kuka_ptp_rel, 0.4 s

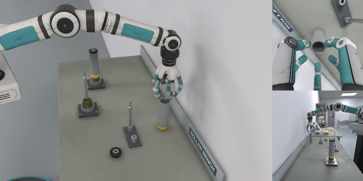R joints 25 65 43 0 71 -100, 730 -305 203, 0 0 -100, 25 97 0, 60, tips 0 -38 147, 36 -12 146, 23 31 147, -22 30 146, -36 -12 146. Torso joints 746. Base. Camera 60 -1098 883, 45 71 -54, 85 -53 2

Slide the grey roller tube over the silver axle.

PTP_REL {A1 0.01, A2 2.05, A3 1.26, A4 0.00, A5 -3.30, A6 -0.01}
